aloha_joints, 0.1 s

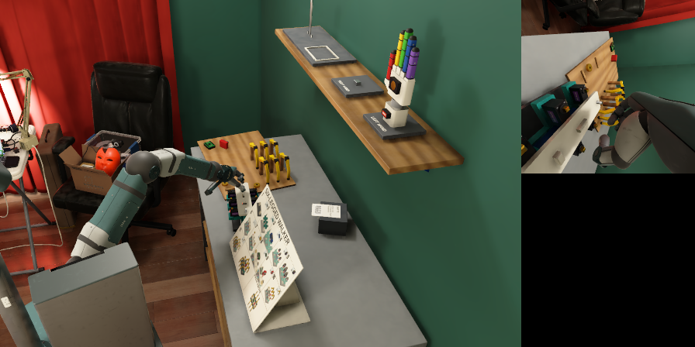R joints 64 45 83 -2 -56, 368 -673 144, -25 -62 -74, 92 -39 1, 12, tips 17 27 106, 17 65 108, 6 44 74. Torso joints 602. Base. Camera -948 6 1258, 71 -40 -58, -49 -87 0
[1.116, 0.790, 1.445, -0.036, -0.970, 0.13, 0.017, 0.027, 0.106, 0.017, 0.065, 0.108, 0.006, 0.044, 0.074, 0.602, 0.000, 0.000, 0.000]

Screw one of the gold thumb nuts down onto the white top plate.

[1.116, 0.756, 1.437, 0.008, -0.969, 0.09, 0.017, 0.028, 0.106, 0.018, 0.060, 0.108, 0.006, 0.044, 0.075, 0.602, 0.000, 0.000, 0.000]
